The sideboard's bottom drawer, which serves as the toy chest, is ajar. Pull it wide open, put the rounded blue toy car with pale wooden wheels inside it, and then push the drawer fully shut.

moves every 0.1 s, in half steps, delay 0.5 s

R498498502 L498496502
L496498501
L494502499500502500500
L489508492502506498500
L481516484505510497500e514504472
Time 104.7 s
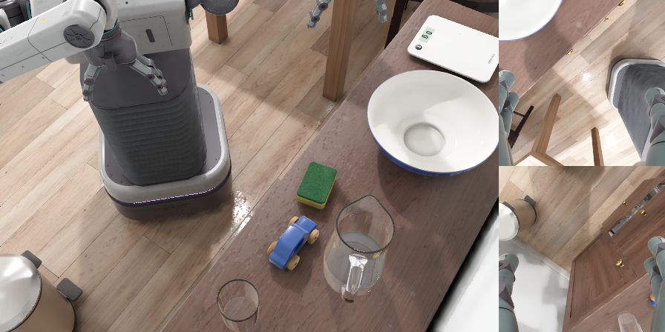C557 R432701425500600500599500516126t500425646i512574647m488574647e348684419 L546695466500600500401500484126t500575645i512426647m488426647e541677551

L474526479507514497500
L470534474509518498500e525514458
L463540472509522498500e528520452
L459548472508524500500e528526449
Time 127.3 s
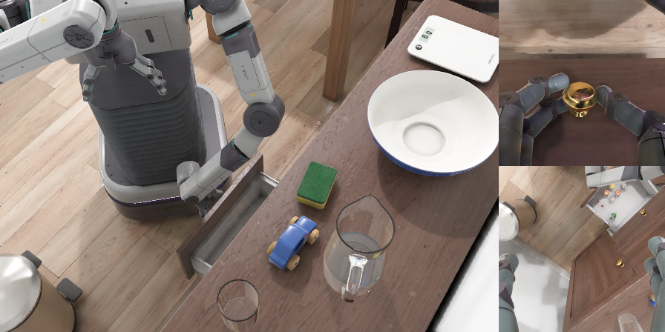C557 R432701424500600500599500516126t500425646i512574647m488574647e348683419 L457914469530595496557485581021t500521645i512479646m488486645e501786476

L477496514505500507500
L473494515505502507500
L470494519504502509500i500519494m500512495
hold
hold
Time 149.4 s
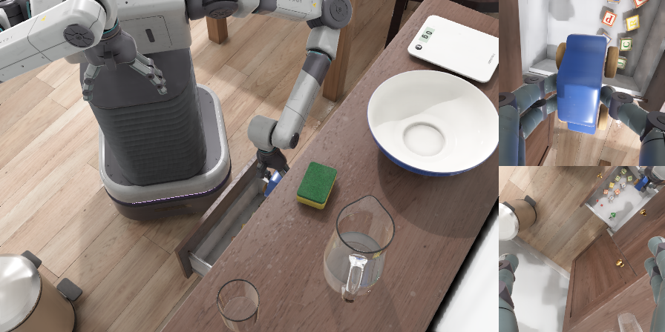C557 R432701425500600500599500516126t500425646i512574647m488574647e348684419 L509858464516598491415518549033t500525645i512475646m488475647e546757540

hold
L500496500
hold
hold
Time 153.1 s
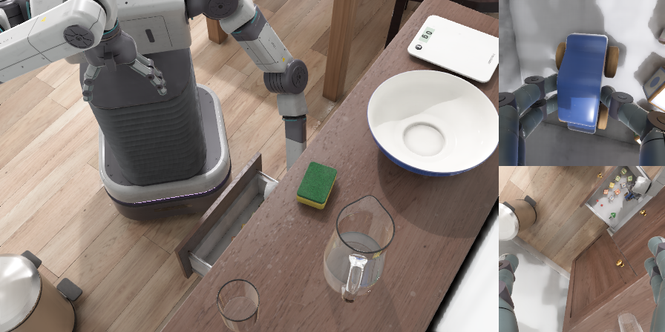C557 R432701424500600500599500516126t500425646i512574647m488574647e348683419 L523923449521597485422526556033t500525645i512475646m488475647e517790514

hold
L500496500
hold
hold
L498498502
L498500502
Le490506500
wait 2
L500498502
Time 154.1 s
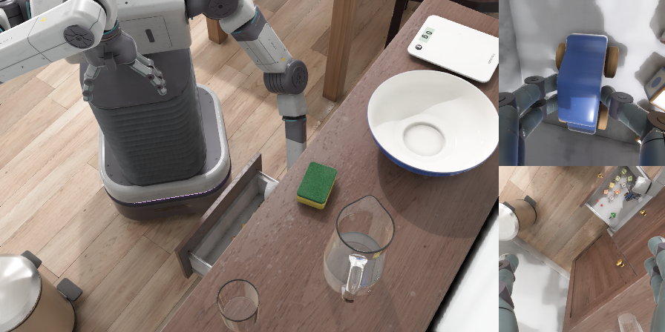C557 R432701424500600500599500516126t500425646i512574647m488574647e348684419 L523924448521597485421526556033t500525645i512475646m488475646e517790513

Lt500488497i500509498m500509498
Lt500496499i500503499m500503499
Lt500501500i500499500m500499500
Li500499500m500499500
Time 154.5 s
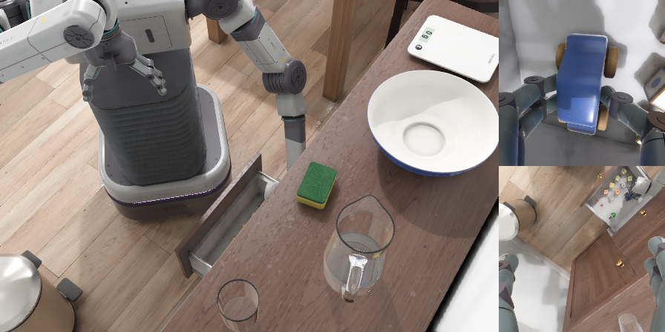C557 R432701424500600500599500516126t500425646i512574647m488574647e348684419 L523924448521597485422525556033t500525645i512475646m488475646e516791514

Lt500502500i500499500m500499500
Lt500503500i500498500m500498500
Lt500507500i500495500m500494500
Lt500510500i500491500m500491500
Lt500508500i500493500m500493500
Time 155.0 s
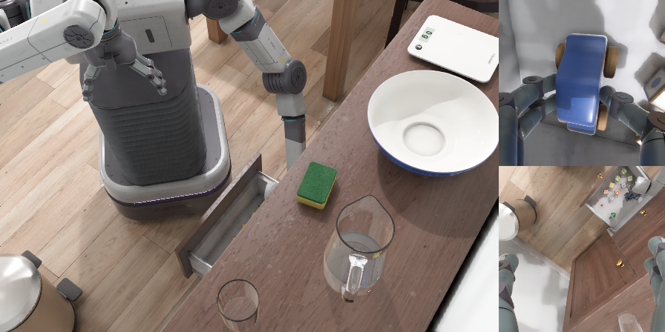C557 R432701424500600500599500516126t500425646i512574647m488574647e348684419 L523924448521597486422525556036t500526645i512473646m488473647e516791514

hold
hold
hold
hold
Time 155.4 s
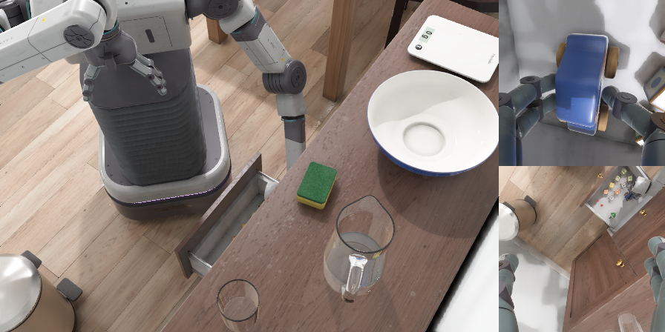C557 R432701425500600500599500516126t500425646i512574647m488574647e348684419 L523924449521597485422525556044t500531645i512470646m488470647e516791514

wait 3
L500494502
L499480504
L497464506
L491444506
L486430509
L481424513500502500500
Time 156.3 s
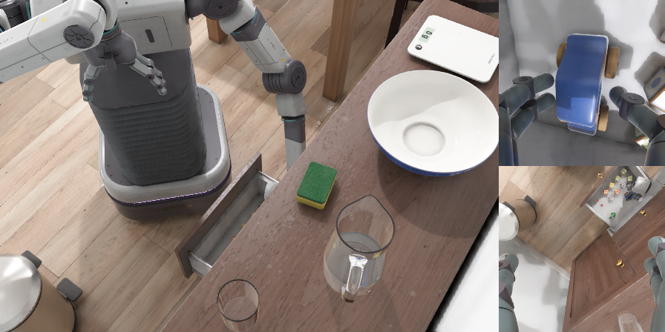C557 R432701424500600500599500516126t500425646i512574647m488574647e348684419 L523924449521597485422526556055t500537645i512464646m488464647e516791514

L475424515502506500500
L464430515506514499500
L457432514511522498500
L452438515513526498500e519482506
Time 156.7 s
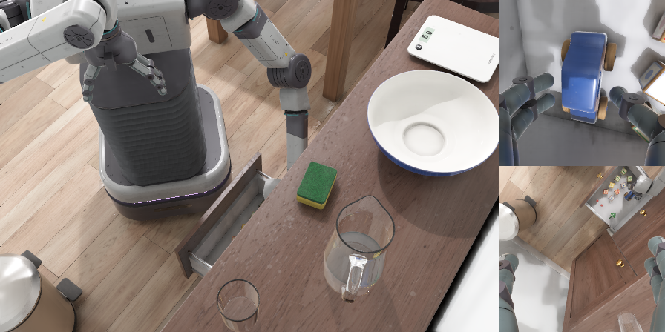C557 R432701424500600500599500516126t500425646i512574647m488574647e348684419 L522917449521597485422526556055t500537645i512464646m488464647e521788519

L450440515513530498500
L448444514513532498500
L448446514513532498500
L446450514512532500500
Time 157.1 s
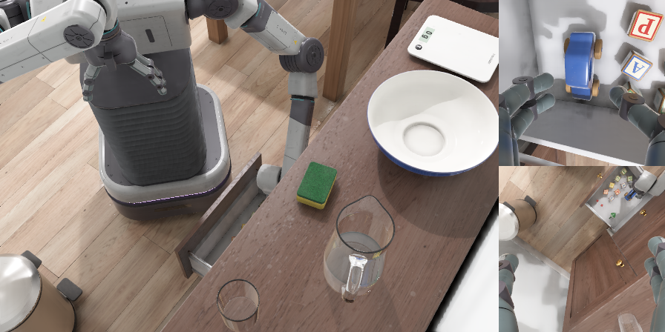C557 R432701425500600500599500516126t500425646i512574647m488574647e348684419 L516902452521597486425525561055t500537645i512464646m488464647e529781526

L449452512512530500500
L451454511510530500500
L453456511510532500500
L455462510510532500500
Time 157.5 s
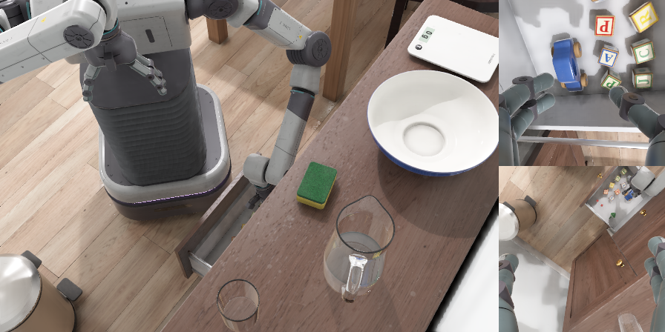C557 R432701424500600500599500516126t500425646i512574647m488574647e348684419 L504888456519598491443519580055t500537645i512464646m488464647e535776527

L455468510510532500500
L451476511510532500500
L449484512511532498500e480522486
L449492510511530498500
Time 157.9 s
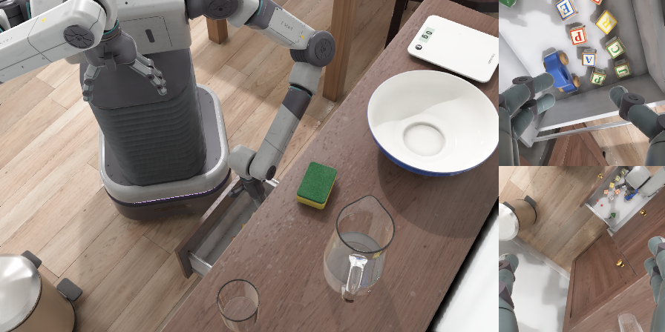C557 R432701424500600500599500516126t500425646i512574647m488574647e348684419 L495880458517598494460513591055t500537645i512464646m488464647e536774525

L444496514510532500500
L445496512508532500500
L443496511508532500500e478520469
L441498511508532500500e480516457
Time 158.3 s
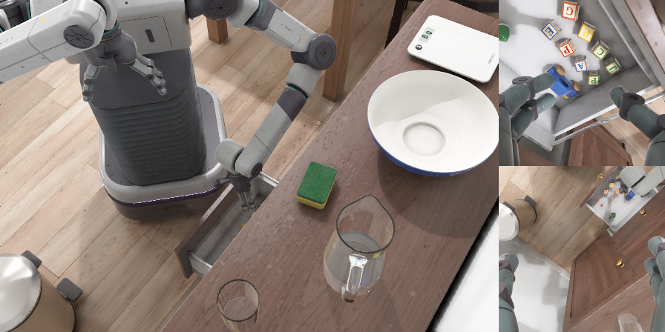C557 R432701424500600500599500516126t500425646i512574647m488574647e348684419 L485873460516599497483505598055t500537645i512464646m488464647e536775522

L446502514508532500500e483510452
L446502516508532502500e483510450
L448502514508532502500e481508449
L455506514506532499500e477508449
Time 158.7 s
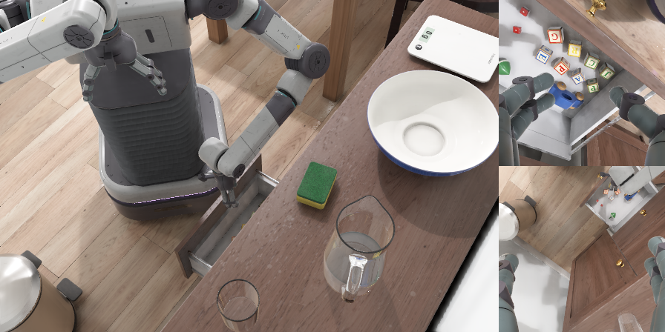C557 R432701424500600500599500516126t500425646i512574647m488574647e348684419 L473873462516599500507499600055t500537645i512464646m488464647e532780519

L461516513507532497500e475508448
L467540512507530497500e470510445
L476560510505526497500e464508442
L487570506503516496500e464506446
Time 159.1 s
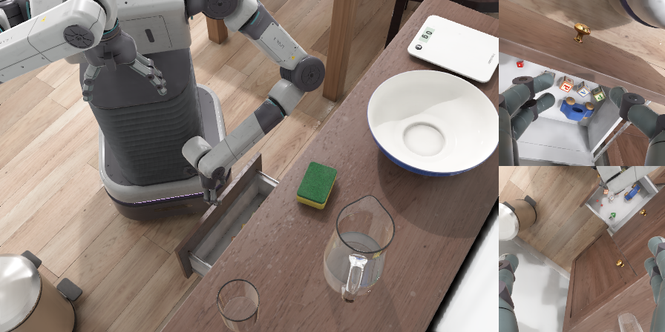C557 R432701424500600500599500516126t500425646i512574647m488574647e348684419 L460873465516599502533492594055t500537645i512464646m488464647e527783507

L495570503501508496500e464506454
L502566500498502498500e467506461
L502554498e471504470
L502542500498500500500
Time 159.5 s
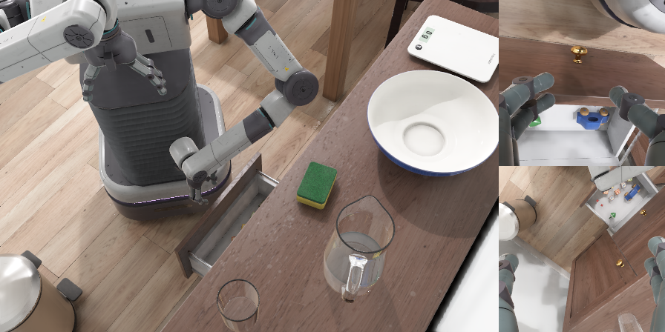C557 R432701425500600500599500516126t500425646i512574647m488574647e348684419 L453878468518598503552488585055t500537645i512464646m488464647e523784498

L502530502e478504486
L499514504
L500502498498500500500
L500498502
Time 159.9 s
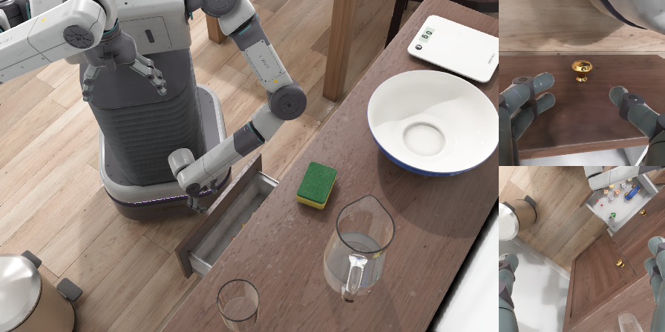C557 R432701424500600500599500516126t500425646i512574647m488574647e348684419 L451894468522598502558485580055t500537645i512464646m488464647e516785488

hold
hold
L503498496
L505498493e499494484
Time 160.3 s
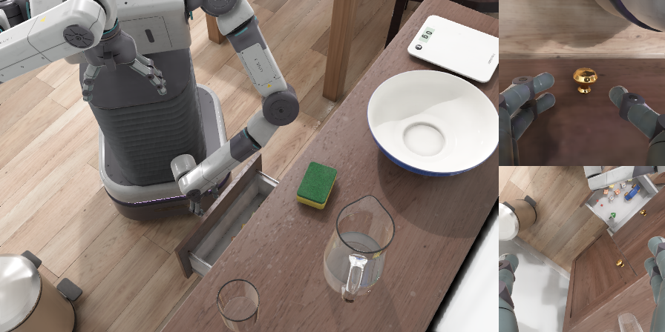C557 R432701425500600500599500516126t500425646i512574647m488574647e348683419 L452901468522598501558486580055t500537645i512464646m488464647e512786485

L508498491
L508498491e498490479
L509498494
L512496492500500498500e500490482
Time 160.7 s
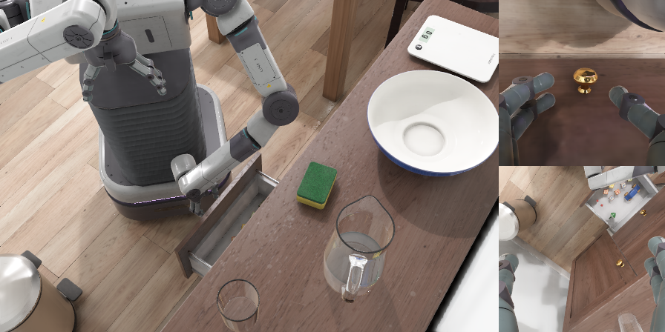C557 R432701424500600500599500516126t500425646i512574647m488574647e348683419 L452901468522598501558486580055t500537645i512464646m488464647e512786485

L514498491498500498500
L517498485496500497500e498490479
L524500480497500495500
L536500470495500493500
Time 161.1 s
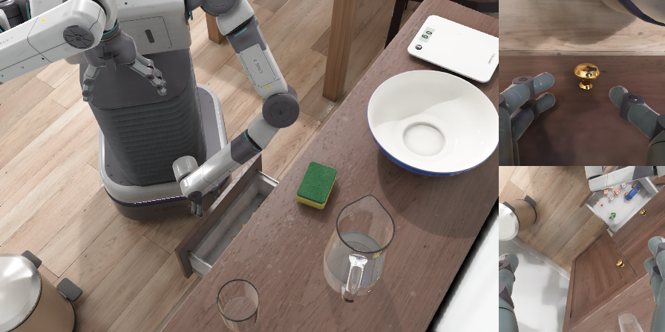C557 R432701424500600500599500516126t500425646i512574647m488574647e348684419 L453901466522598501558486580055t500537645i512464646m488464647e512784482

L543500468495500493500
L545500470494498491500
L544500472494498491500m500497500e503488486
L545500470494498491500e500484478
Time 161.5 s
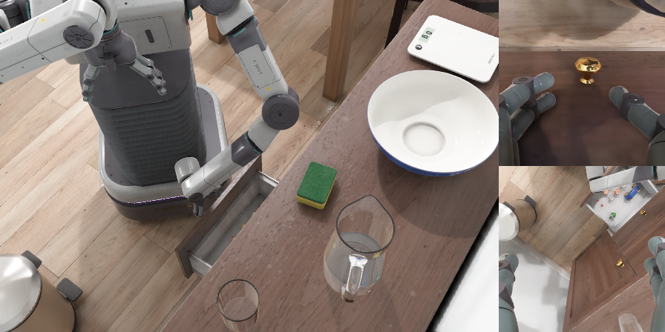C557 R432701424500600500599500516126t500425646i512574647m488574647e348684419 L455901465523597500558486580055t500537645i512464646m488465647e512782479

L547502468494498491500
L547502468494498491500
L545502470493498493500m500497501
L547502466494500491500
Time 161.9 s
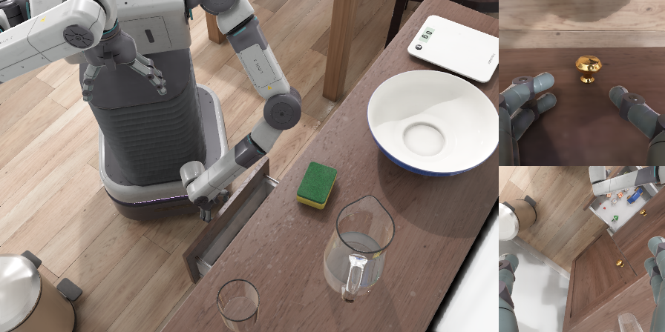C557 R432701424500600500599500516126t500425646i512574647m488574647e348684419 L462902460527596497559486580055t500537645i512464646m488465646e514780477

L547502466496500491500
L545502466496498491500e495490483
L543502468496498491500m500496502e491486474
L543500470494498491500
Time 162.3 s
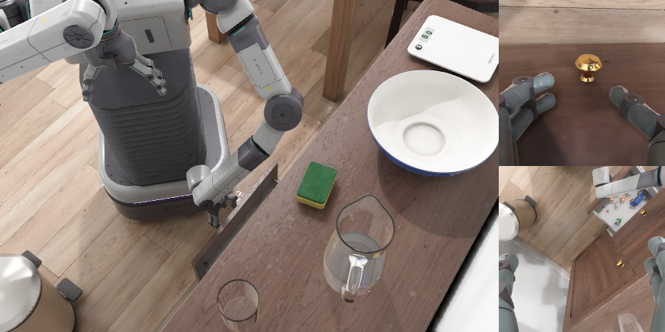C557 R432701424500600500599500516126t500425646i512574647m488574647e348684419 L470902455531595493559486580055t500537645i512464646m488465646e514778474

L545500470494498491500m500495502
L545500470493498493500
L545498470495498493500
L547498470496498491500m500494501
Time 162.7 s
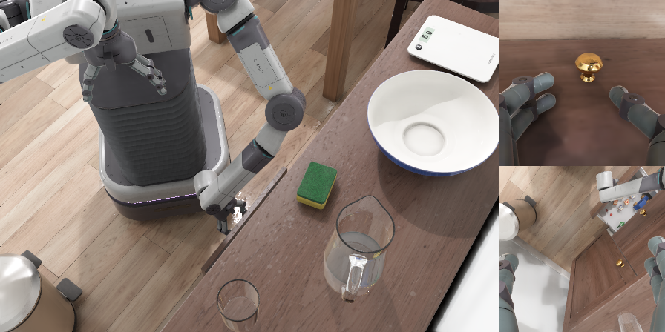C557 R432701424500600500599500516126t500425646i512574647m488574647e348684419 L477903449535593490559486580055t500537645i512464646m488466646e515776472

L545498470494498491500m500494501
L543498470494498491500
L543498470494498491500
L543496468493500493500
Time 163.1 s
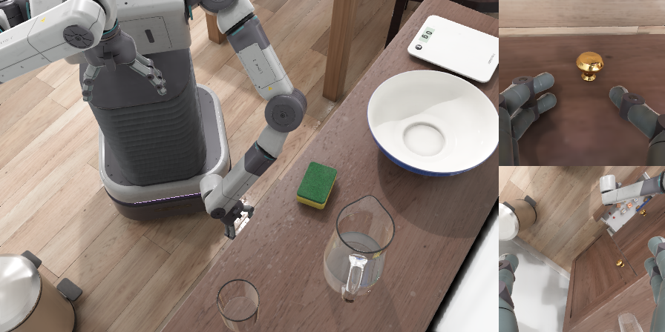C557 R432701425500600500599500516126t500425646i512574647m488574647e348684419 L485903444539591486559487580055t500537645i512464646m488466646e516774470

L545496468495500493500
L545498466496498491500e489494486
L543496466493498493500e486492479
L543494468493498493500
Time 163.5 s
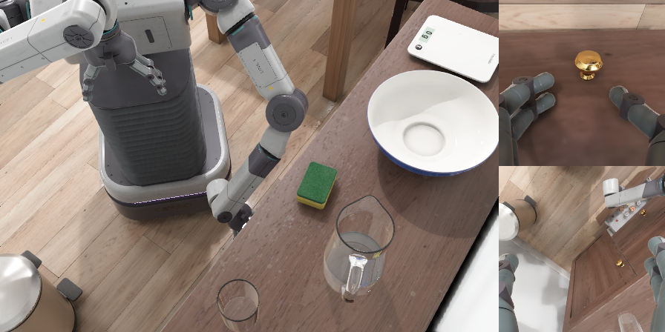C557 R432701424500600500599500516126t500425646i512574647m488574647e348684419 L492903439544588484558486580055t500537645i512464646m488464647e516773470

L543492466495498493500
L543492466495498493500
L539492467493498495500
L537492468493498495500
